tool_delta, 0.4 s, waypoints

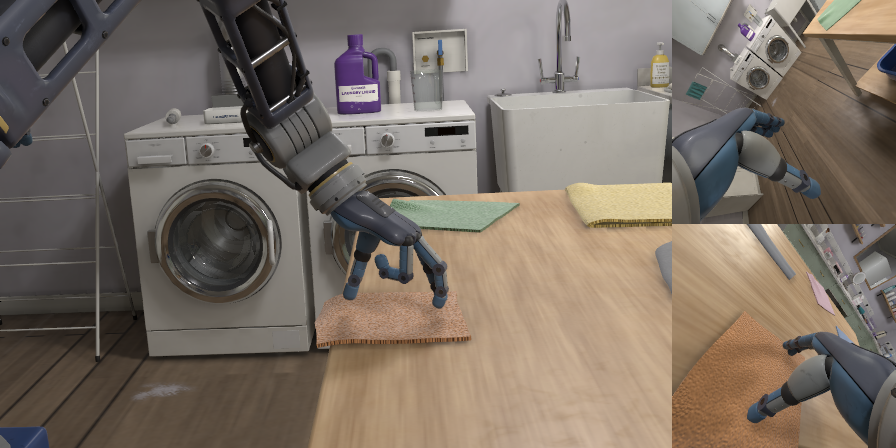R 45 289 929, 0 100 0, 94 0 -33, 81, tips 13 -11 103, 20 89 104, 5 89 105, -9 34 56. L -369 103 961, 0 100 0, -7 0 -100, 81, tips 13 10 103, 18 -89 104, 3 -89 105, -11 -90 102. Camera 318, -1 22 98, 100 6 0

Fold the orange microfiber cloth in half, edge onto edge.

R497487492493501496485t500512501i500485501m500487500r500500500 L500500500
